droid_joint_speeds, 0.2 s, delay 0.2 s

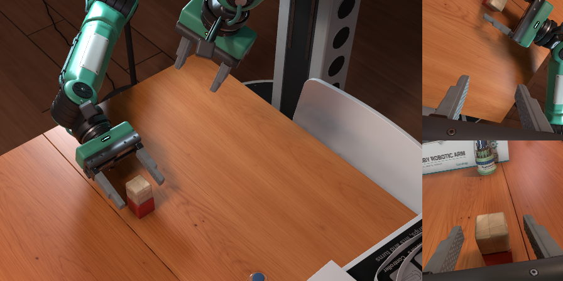R joints 51 -8 -52 57 94 -49 116, 650 279 55, 0 95 -32, 100 0 0, 75. L joints -32 122 39 115 124 -64 60, 519 294 265, 12 -30 -95, 35 -88 33, 58. Torso joints 525. Camera 1025 932 952, -44 -53 -72, -76 64 -1

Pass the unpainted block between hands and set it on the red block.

[0.07, 0.32, -0.06, 0.46, -0.14, -0.14, 0.45, 0.32, 0.00, 0.00, 0.00, 0.00, 0.00, 0.00, 0.00, 0.47, 0.001]
